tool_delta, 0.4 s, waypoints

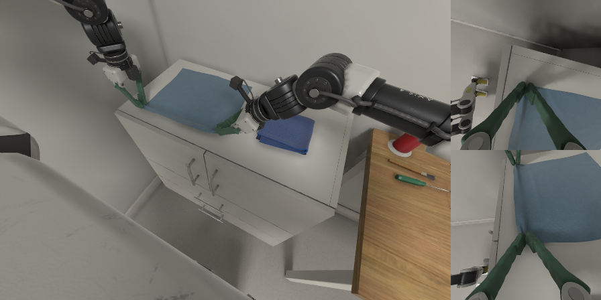R -14 448 386, -61 74 27, 40 0 91, 2. L -314 452 516, 0 100 0, 40 0 92, 2. Camera 1277, 0 83 56, 100 0 0

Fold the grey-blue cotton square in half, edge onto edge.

R548448445498503499504 L501451427500500500501
